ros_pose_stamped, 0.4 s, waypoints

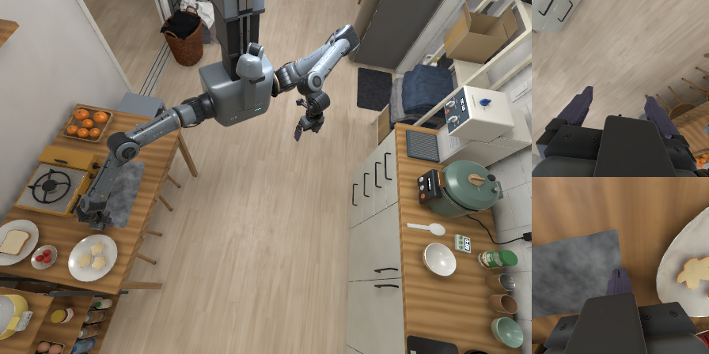R 239 -847 15, 0 -1 -100, 83 -55 0, 1. L 370 170 386, 0 0 -100, 0 -100 0, 94. Base. Camera 833 -358 1342, -33 25 -91, 46 89 7
right_pose: {position: {x: 0.2389, y: -0.8469, z: 0.0149}, orientation: {x: 0.881, y: 0.473, z: -0.002, w: 0.003}}
right_gripper: {position: 0.0014}
left_pose: {position: {x: 0.3700, y: 0.1696, z: 0.3859}, orientation: {x: 1.000, y: 0.000, z: 0.000, w: 0.000}}
left_gripper: {position: 0.0940}
base: {forward: 0.0000, left: 0.0000, turn_left: 0.000}

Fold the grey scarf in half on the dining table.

right_pose: {position: {x: 0.2376, y: -0.8454, z: 0.0248}, orientation: {x: 0.881, y: 0.473, z: -0.001, w: 0.002}}
right_gripper: {position: 0.0000}
left_pose: {position: {x: 0.3699, y: 0.1697, z: 0.3860}, orientation: {x: 1.000, y: 0.000, z: 0.000, w: 0.000}}
base: {forward: 0.0003, left: 0.0001, turn_left: 0.000}
